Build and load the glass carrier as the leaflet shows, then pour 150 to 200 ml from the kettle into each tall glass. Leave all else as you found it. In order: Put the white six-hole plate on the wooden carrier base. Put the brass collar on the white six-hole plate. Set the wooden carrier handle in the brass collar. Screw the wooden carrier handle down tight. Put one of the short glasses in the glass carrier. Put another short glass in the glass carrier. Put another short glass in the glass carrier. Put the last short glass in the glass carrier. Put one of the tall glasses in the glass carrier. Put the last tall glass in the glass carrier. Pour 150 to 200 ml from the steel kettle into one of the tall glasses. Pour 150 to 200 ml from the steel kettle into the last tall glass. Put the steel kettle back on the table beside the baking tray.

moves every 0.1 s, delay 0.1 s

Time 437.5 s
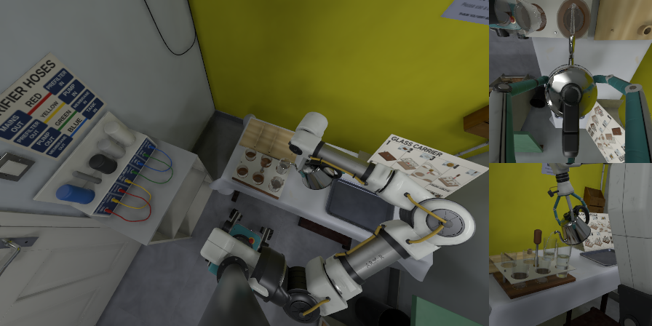C570 R579694314533593483578484560145t500444699i550529700m394564682e607610252

hold
R498495499
hold
hold
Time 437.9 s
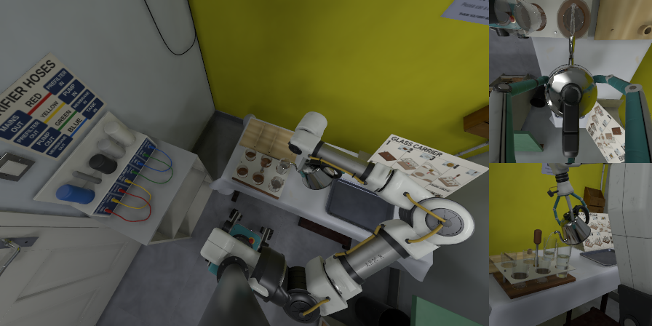C570 R579694314533593483578484560145t500444699i550529700m394564682e607610252

Ri441467483
hold
R498495499500500498500
hold
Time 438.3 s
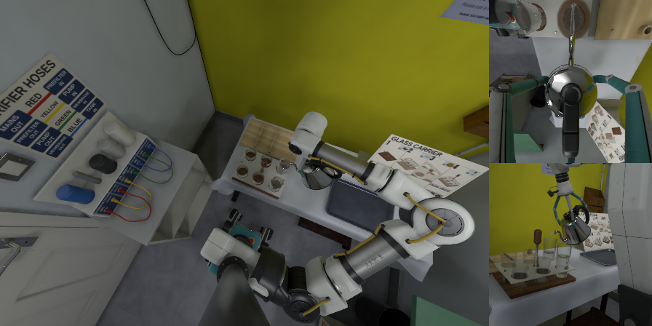C570 R579694314533593483578483560145t500444699i550529700m394564682e607610252

Rm559463517
hold
hold
R497495500499500499500
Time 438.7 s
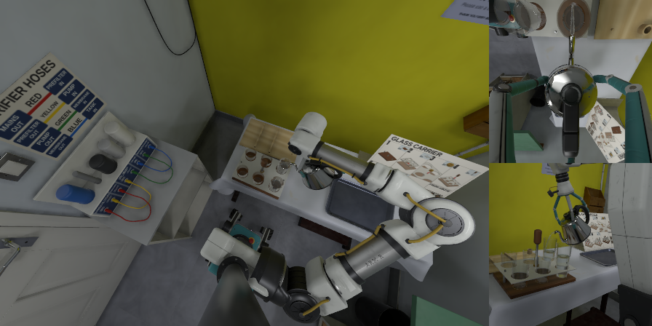C570 R579694314533593483578483560145t500444699i550529700m394564682e607609252

Re498498501
hold
hold
R498495500500500498500
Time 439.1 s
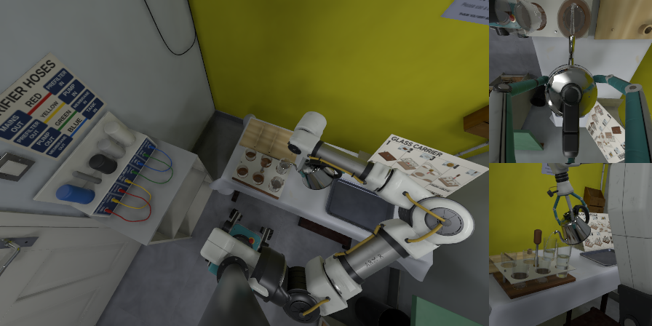C570 R579694314533593483578483560145t500444699i550529700m394564682e607609252

hold
hold
hold
R497496499
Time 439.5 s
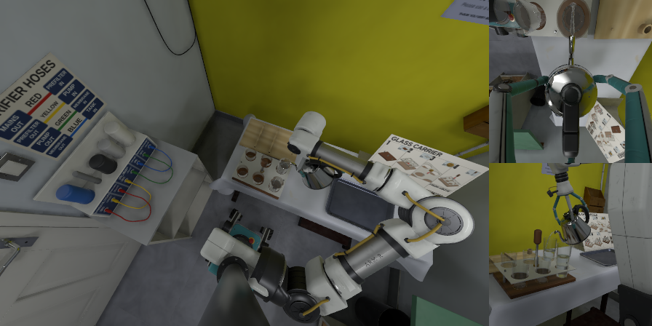C570 R579693314534592483578482560145t500444699i550529700m394564682e606609253

hold
hold
R497495499499500498500
hold
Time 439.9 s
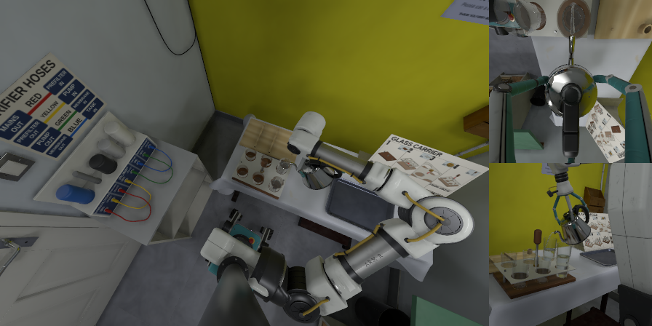C570 R579693314534592483578482560145t500444699i550529700m394564682e606609253

R497495500
R498496500500500500500
R499499499502500504500
R501501498504500508500
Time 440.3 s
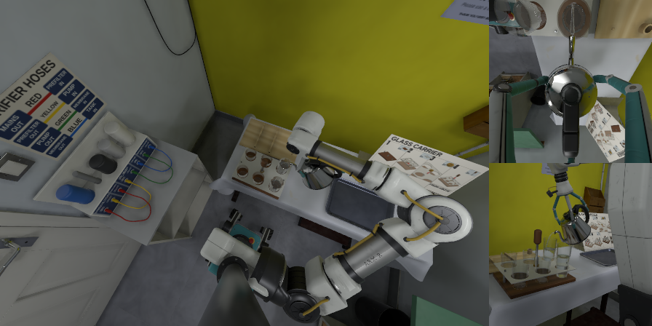C570 R579693314535592482578482560145t500444699i550529700m394564682e606609253

R502502498505500510500
R503502497505500511500e522512478
R503502497505500511500
R503501497505500511500
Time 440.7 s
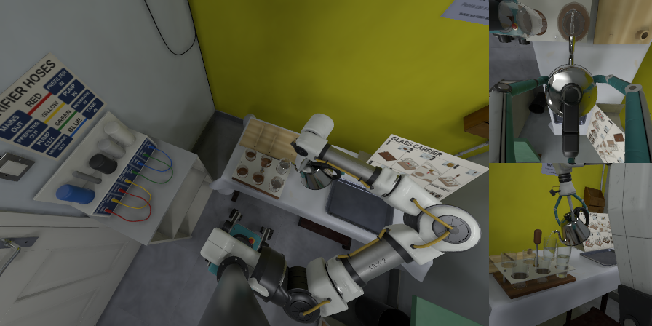C570 R579696314523596488580488559145t500444699i550529700m394564682e613613246

R502500498505500509500
R501498498504500507500
R500497498503500505500
Re506504491
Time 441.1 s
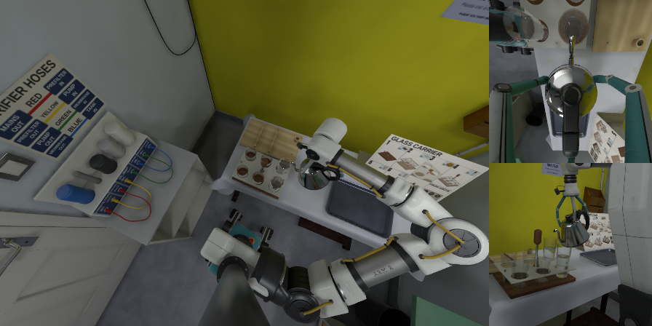C570 R580697314514599492581493559145t500444699i550529700m394564682e617616241

Ri441466483m559464518
R498496500500500500500
hold
hold
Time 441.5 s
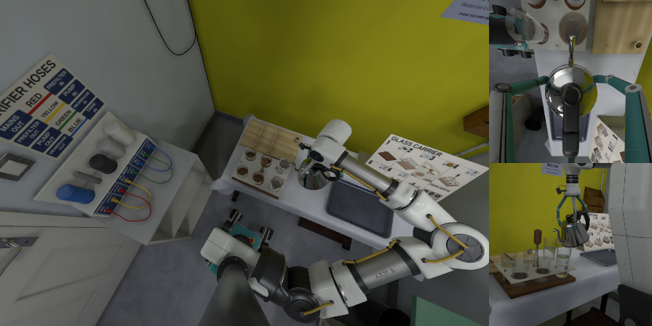C570 R580698314510599494581495559145t500444699i550529700m394564682e618617239

hold
R499495499500500500500
R502496497501501502500
R507497495502502504500e511507483
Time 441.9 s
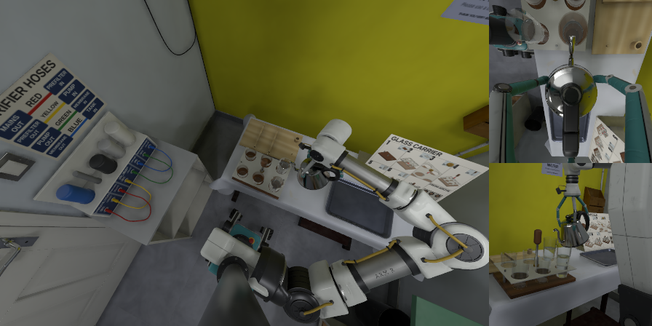C570 R580698314510599494581495559145t500444699i550529700m394564682e618617239

R514499491504503508500e518513470
R521501488506504511500e523519459
R528502485508505514500e526525448
R533502483509508515500e525528443
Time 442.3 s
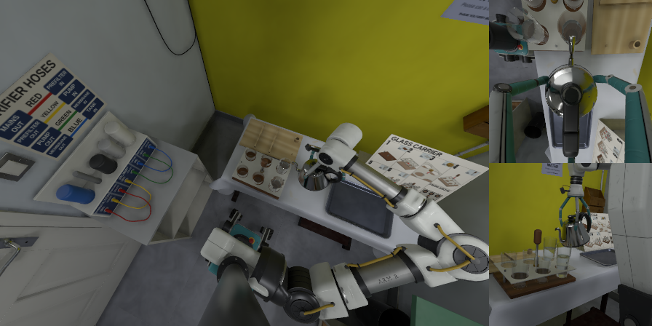C570 R583699312502600498582499557145t500444699i550529700m394564682e623620232

R534501482508513512500e521527444
R533499483507517509500e515522449
R531497484505521505500e510517457
R530497485504523502500e507515462
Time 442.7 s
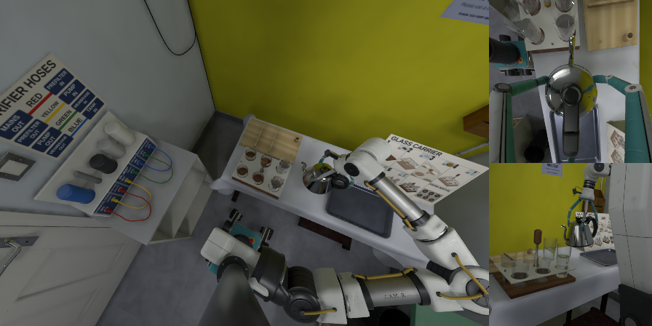C570 R593701308488599508588507546145t500444699i550529700m394564682e630629214

R529496485503525501500e505513464
R529496485503525500500e503511467
R529496485502525500500e502510469
R529495485502525500500e502513469
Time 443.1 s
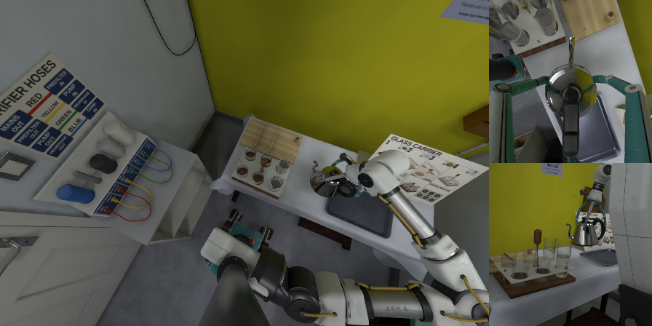C570 R603701303488598516597509522145t500444699i550529700m394564682e631633202

R528495485503525500500e501513470
R529495484503525500500e500513470
R529496484503525500500e499512471
R529497484503525501500
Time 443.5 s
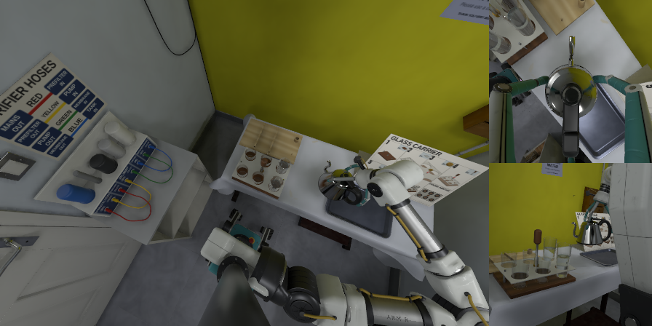C570 R614701299493597522599509491145t500444699i550529700m394564682e631638191

R530497485503525501500
R529496485502525501500
R529496485502526500500
R528496486502526500500
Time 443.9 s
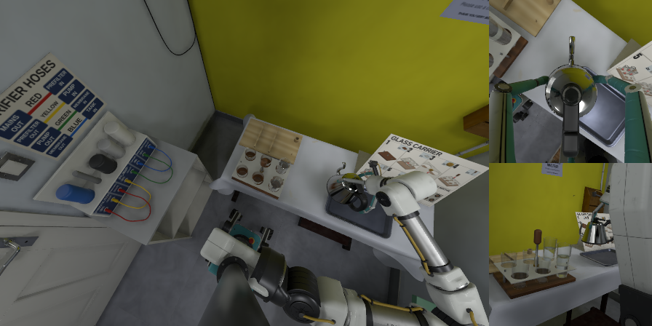C570 R624701294498597526592511464145t500444699i550529700m394564682e631642183

R527497486503525500500
R527497486503525500500
R527498486503525500500
R526502486503524500500
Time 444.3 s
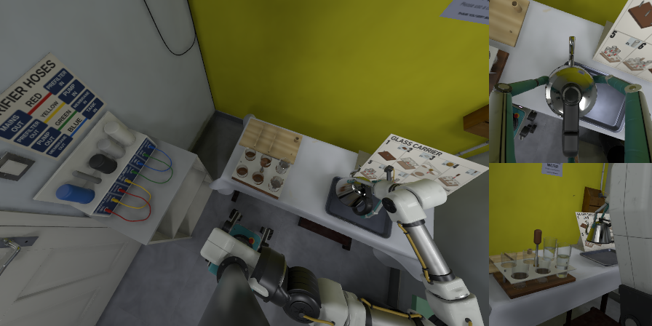C570 R633701291505596528580513442145t500445699i550529700m394564682e630645179

R522512487502521500500
R518524489502518500500i442465483
R512533493501512500500
R507537496501507500500
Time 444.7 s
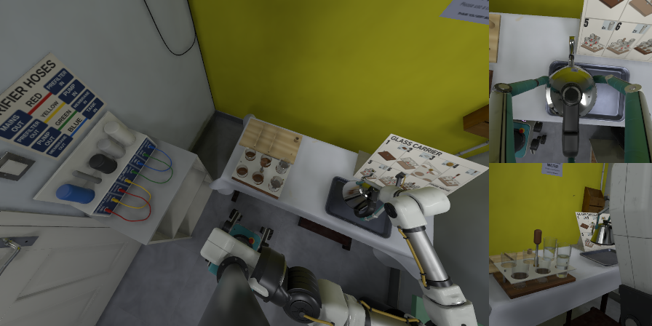C570 R643707286512595529562516423145t500445699i550529700m394564682e629650174

R502538497
R500537497
R499532498e500505497
R498527498e501502499
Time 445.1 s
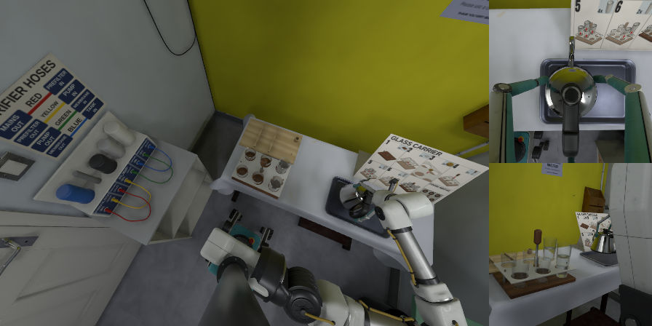C570 R644721286513595529559516421145t500444699i550529700m394564682e628653173

R498518499
R498510499
R498503499
R498500499
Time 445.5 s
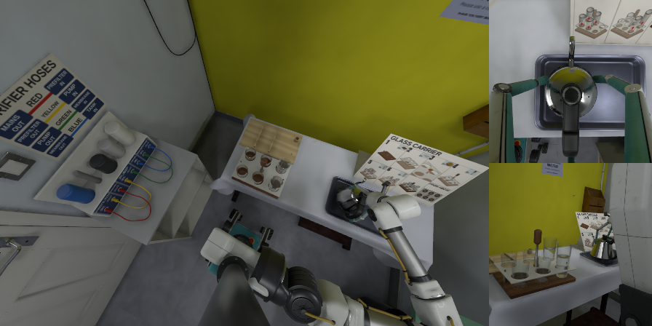C570 R644729286513595529559516421145t500445699i550529700m394564682e629653173

hold
R498496499
R498495499500501500500
hold
